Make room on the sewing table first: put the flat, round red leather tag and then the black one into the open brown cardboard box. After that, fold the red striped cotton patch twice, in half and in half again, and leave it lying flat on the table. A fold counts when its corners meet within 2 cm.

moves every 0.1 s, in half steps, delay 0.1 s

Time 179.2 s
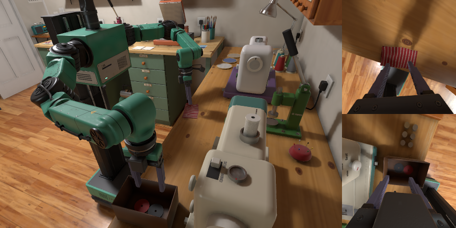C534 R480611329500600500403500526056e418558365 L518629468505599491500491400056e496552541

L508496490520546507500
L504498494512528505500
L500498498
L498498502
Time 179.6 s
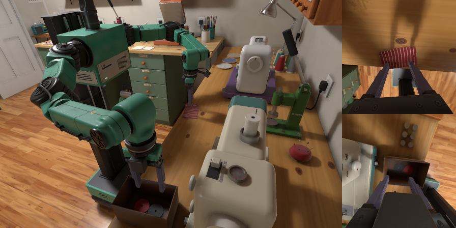C534 R480611329500600500403500526056e418558365 L519629466499600501478500402056e499552534

hold
hold
hold
L500500500
hold
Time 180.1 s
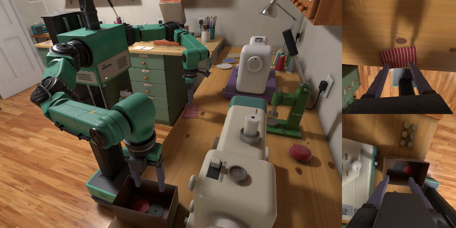C534 R480611329500600500403500526056e418558365 L519629466500600500478500402056e499552534

hold
L498500502
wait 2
L500522506500498498500
L502544510500494498500
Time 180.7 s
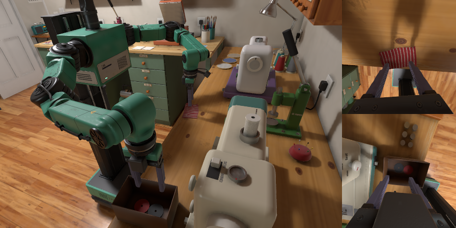C534 R480611329500600500403500526056e418558365 L519629466500600500478500402056e499553534

L502552510500494500500
L502548508498496500500
L500536506498496500500
L498522502500502500500
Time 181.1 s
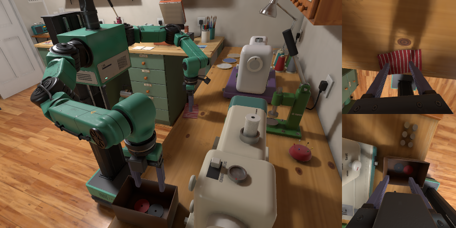C534 R480611329500600500403500526056e418558365 L520641468500600500482500402056e499557533

L500510492500520500500
L503502484500538500500
L503502482500548500500e505498478
L503502480500550498500e505498476
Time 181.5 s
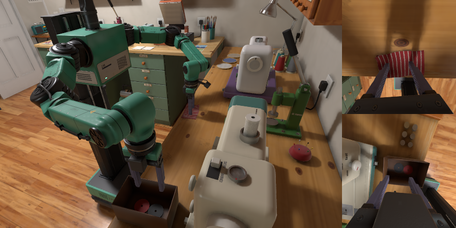C534 R480611329500600500403500526056e418558365 L520642466500600501465500407056e499557529

L503502480498550498500e505500476
L501502482498550500500e503504480
L499502482500550500500
L497502482500550500500
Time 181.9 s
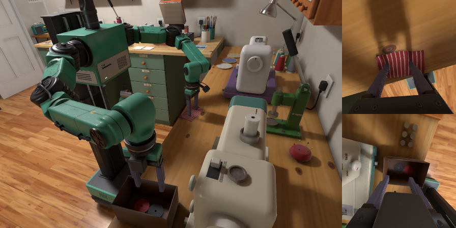C534 R480611329500600500403500526056e418558365 L521642461500600500433500426056e500557525

L495502482500550500500
L491502484500550500500
L489502484500548500500
L487502485500550500500
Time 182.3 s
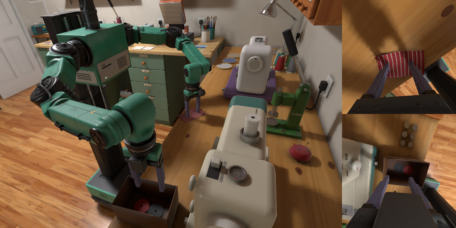C534 R480611329500600500403500526056e418558365 L520642457500600500411500455056e500558522

L485502487500550500500
L481502487500550500500
L481502487500550500500
L481502487500550500500
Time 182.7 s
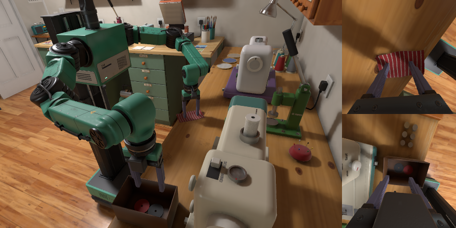C534 R480611329500600500403500526056e418558365 L517642454500600500401500490056e501558519

L479502489500550500500
L479500489500546500500
L486484495500528500500
L490468500500510498496
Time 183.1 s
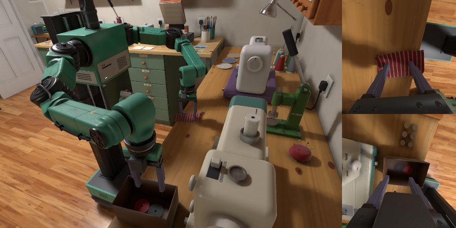C534 R480611329500600500403500526056e418558365 L514642451500600500403500523056e501558518

L484470505495502486500
L476482507493500472500
L472492509490500462500
L470496509490500458497
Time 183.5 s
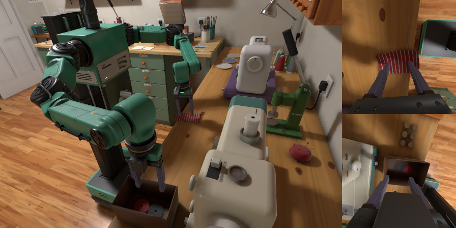C534 R480611329500600500403500526056e418558365 L510637452515599496404515525052e501553522

L468498508490500458500e501484488
L466498508490500458500e503490476
L468496508488500459500e502498468
L468494508488500459495e500510456
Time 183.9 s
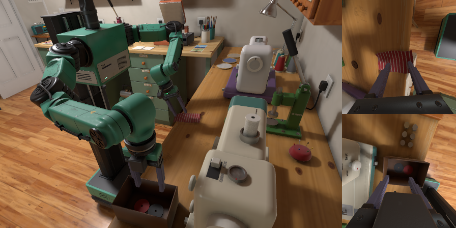C534 R480611329500600500403500526056e418558365 L503637453545589489414546523049e501551518

L466494510490500456500
L468494508490500460500
L480494505493498474500
hold
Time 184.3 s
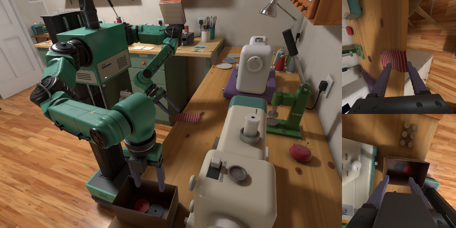C534 R480611329500600500403500526056e418558365 L497636454568571482432571519044e500556508

L498500504500500498500
hold
L500500502
L500502500500500500503
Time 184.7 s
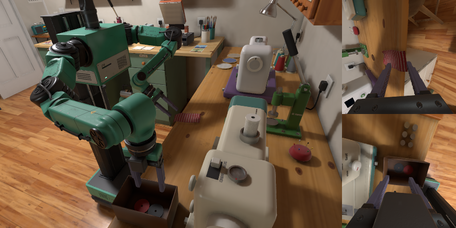C534 R480611329500600500403500526056e418558365 L497636454570569482433572518044e500556507

L502514500500496498500
L504528500498494496506
L508532500498494496500
L512528499498494496500
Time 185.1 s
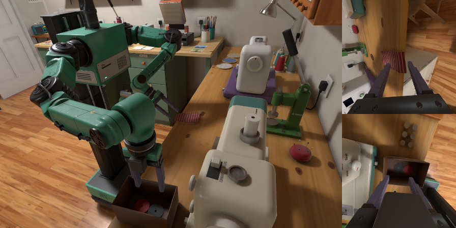C534 R480611329500600500403500526056e418558365 L498640454572568483434574515050e499560505

L518518499
L522508497
L526504497
L524502497
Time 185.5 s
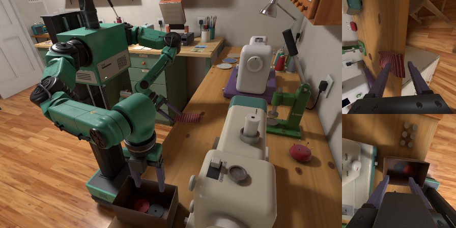C534 R480611329500600500403500526056e418558365 L502644453573567485435575514050e499561505

L514500499
L502498500500500500500
hold
L498500502
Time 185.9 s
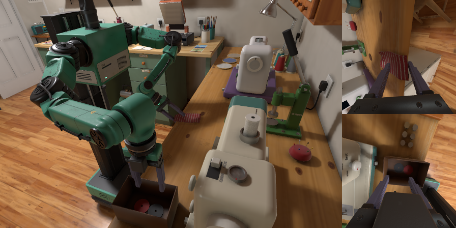C534 R480611329500600500403500526056e418558365 L505644452573567485435575514050e499561506

hold
L500498502500500500489
L496494502
L492490504500500500477
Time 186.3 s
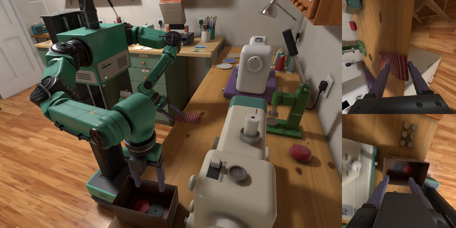C534 R480611329500600500403500526056e418558365 L505644452573567485435574514050e499561506

L490490504
L494488502498500498487
L490490502
L494490502500500498484
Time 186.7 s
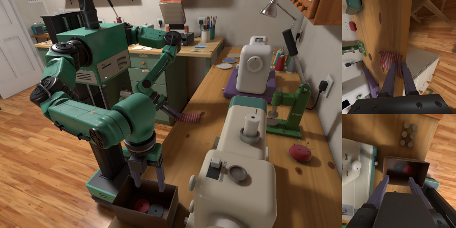C534 R480611329500600500403500526056e418558365 L502642453573567485434574514015e499560506

L492496502
L488504505500500502500
hold
hold
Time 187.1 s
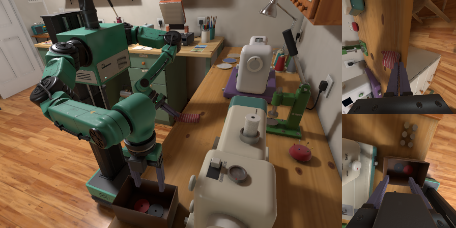C534 R480611329500600500403500526056e418558365 L501641453573566485435575513003e499560505

L498504504502500504500
L502494504505500522500
L506482504510500540500
L510476502510500546500
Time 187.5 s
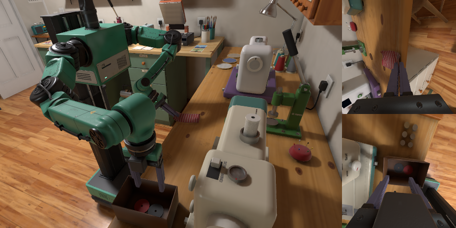C534 R480611329500600500403500526056e418558365 L502640453566574487428568515003e501556511

L510474500508500548500
L512476497508500548500
L516478497508500548500
L516480497508500548500
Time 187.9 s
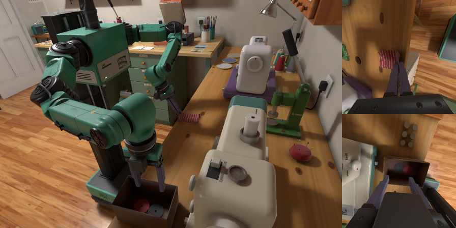C534 R480611329500600500403500526056e418558365 L504635453538592493410538519003e501550521

L518480497508500548500
L522482497510500546500
L524484497508500544500
L526486497508500542500
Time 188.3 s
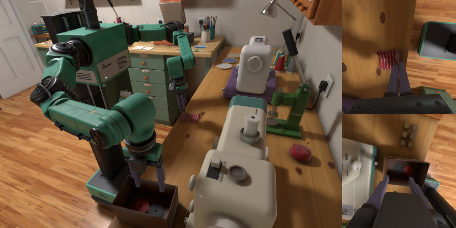C534 R480611329500600500403500526056e418558365 L509631452503600500402503520003e501552520

L528490497508500540500
L532500494506500534500
L530508495505500526500
L518508499503500514500
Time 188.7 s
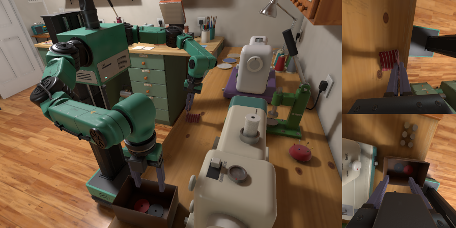C534 R480611329500600500403500526056e418558365 L516630450475597505405474519003e500557510

hold
hold
hold
hold
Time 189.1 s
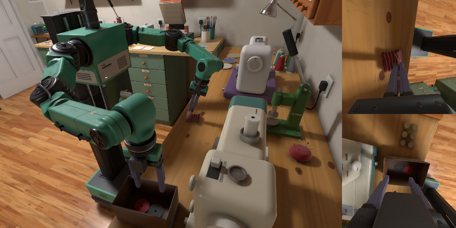C534 R480611329500600500403500526056e418558365 L517631450471596506406471519003e500558508

hold
L510510500500500504500
L520522497502500506500
L520526497502500506500
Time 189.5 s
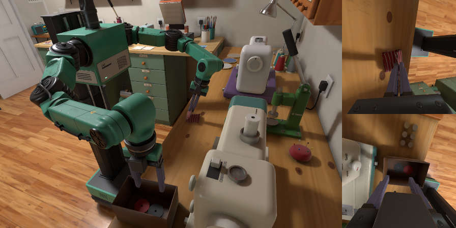C534 R480611329500600500403500526056e418558365 L519632449469595506407469519003e499560504

L518526497500500504500
L514526501
L510526502
L504516502
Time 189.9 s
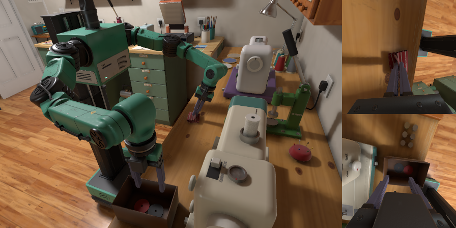C534 R480611329500600500403500526056e418558365 L523638449466594507408466519003e496564497

hold
hold
hold
L492492504500500502500
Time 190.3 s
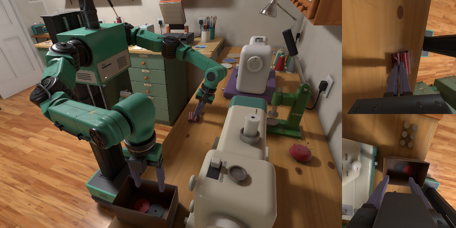C534 R480611329500600500403500526056e418558365 L523640448467594507408466519003e496564496

L484484507
L480486507502500504500
L480494507502500506500
L490504504
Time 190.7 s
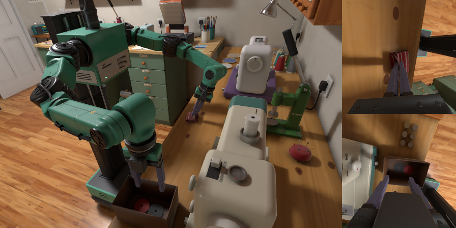C534 R480611329500600500403500526056e418558365 L520637449464593508409463519003e497563499

L502512502
hold
L500502502
hold
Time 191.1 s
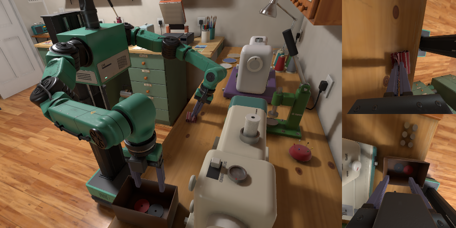C534 R480611329500600500403500526056e418558365 L521639449464593508409463519003e496564496

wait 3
L498498504
L496498504
hold
hold
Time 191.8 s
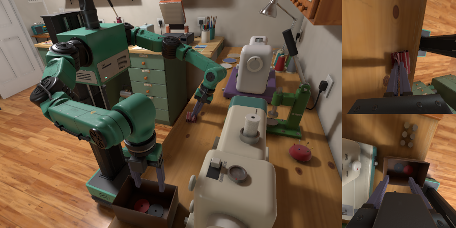C534 R480611329500600500403500526056e418558365 L520639449464593508409463519003e496564497

hold
L492486504498500496500
L484474507498500492500
L478470509498500490500
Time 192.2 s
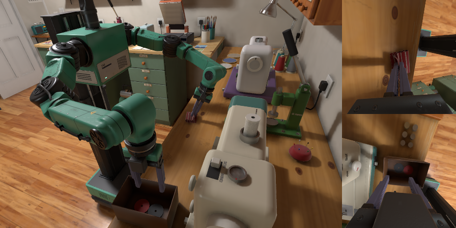C534 R480611329500600500403500526056e418558365 L519637449467594507408466519003e498562502

L476472507497500488500
L474476507495500482500
L474480507495500478500
L472486509495500476500
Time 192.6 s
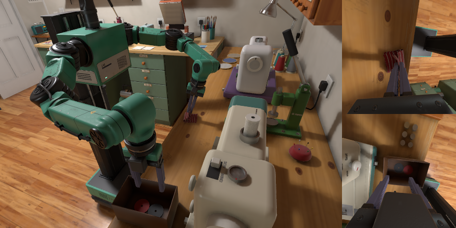C534 R480611329500600500403500526056e418558365 L514632450480598504404480520003e501556514

L472492509495500472500
L472498507493500470500
L472502507492500468500
L472504507494500468500
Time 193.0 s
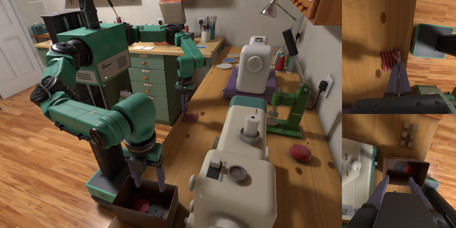C534 R480611329500600500403500526056e418558365 L508632452503600500402503520003e501552522

L476504505495500470500
L484502505495500482500
hold
hold
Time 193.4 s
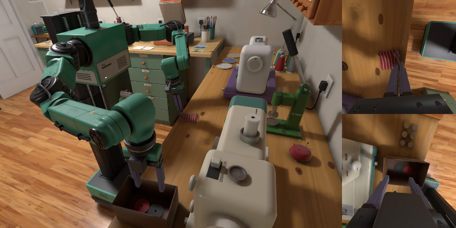C534 R480611329500600500403500526056e418558365 L505632452517598496404517520003e501550523

hold
hold
L506498502505500514500
L514496499507500528500
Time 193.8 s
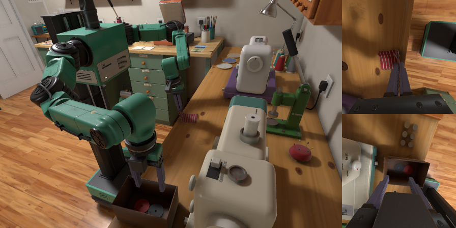C534 R480611329500600500403500526056e418558365 L506632452513599498403513520003e501551522

L518494497506500536500
L520496499506500536500
L520498497506500534500
L520502497508500534500
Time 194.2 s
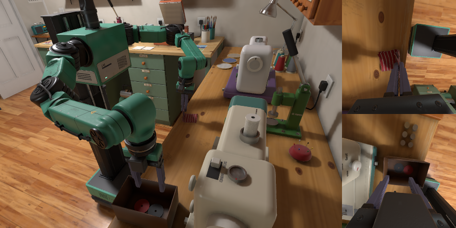C534 R481611329500600500403500526056e418558365 L510631451486599503403486520003e501555518

L522506497506500532500
L522512497505500528500
L520518499505500520500
L516522499503500514500
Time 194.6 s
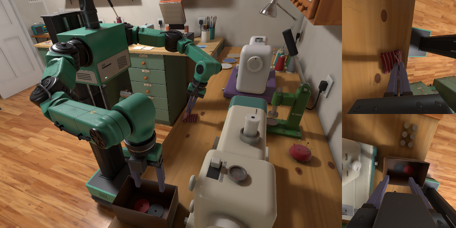C534 R480611329500600500403500526056e418558365 L515634450465593508409464519003e499561506

L512524499502500508500
L510524502500500504500
L506514502500500502500
L500504504
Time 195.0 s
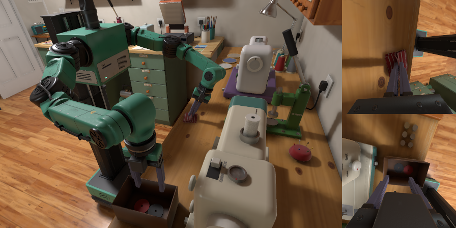C534 R480611329500600500403500526056e418558365 L517639450460591508411459519003e497564498

L498500504
hold
L498498502500500500510
L500496502500500500507
